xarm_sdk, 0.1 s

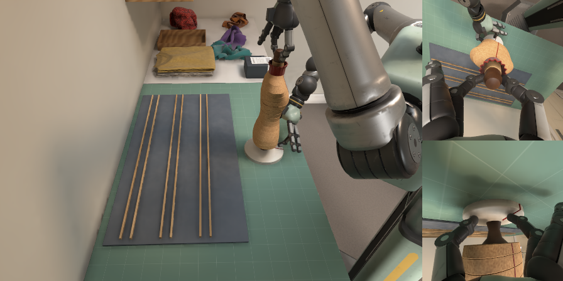R 393 -120 833, 13 61 -78, -98 21 0, 52, tips 0 -36 145, 23 103 129, 0 34 146, -23 101 131. L 405 -66 1199, -1 0 -100, -79 61 1, 24, tips 0 22 144, 23 -92 138, 0 -19 146, -23 -91 138. Base. Camera 85 694 1575, 45 -59 -67, -80 -60 0
right.set_servo_cartesian([392.8, -119.7, 833.3, 179.7, 38.6, -102.5])
right.set_gripper_position(352)
right.move_thumb(0.0, -35.7, 145.0)
right.move_index(23.0, 102.8, 128.8)
right.move_middle(0.0, 34.3, 146.5)
right.move_ring(-23.0, 101.2, 130.5)
left.set_servo_cartesian([405.4, -65.6, 1199.4, 179.5, -0.2, -127.8])
left.set_gripper_position(162)
left.move_thumb(0.0, 22.2, 143.9)
left.move_index(23.0, -92.3, 137.7)
left.move_middle(0.0, -19.5, 145.5)
left.move_ring(-23.0, -91.4, 138.4)
base.move(0.0, 0.0, 0.0)

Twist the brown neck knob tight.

right.set_servo_cartesian([392.0, -120.1, 829.5, 179.2, 38.3, -102.8])
right.set_gripper_position(343)
right.move_thumb(0.0, -35.4, 145.2)
right.move_index(23.0, 103.2, 128.3)
right.move_middle(0.0, 33.4, 146.6)
right.move_ring(-23.0, 103.5, 129.0)
left.set_servo_cartesian([406.0, -65.9, 1200.6, 179.9, -0.3, -138.6])
left.set_gripper_position(62)
left.move_thumb(0.0, -4.2, 132.0)
left.move_index(23.0, -88.7, 140.0)
left.move_middle(0.0, 17.7, 124.8)
left.move_ring(-23.0, -89.8, 139.7)
base.move(-0.1, -0.1, 0.0)
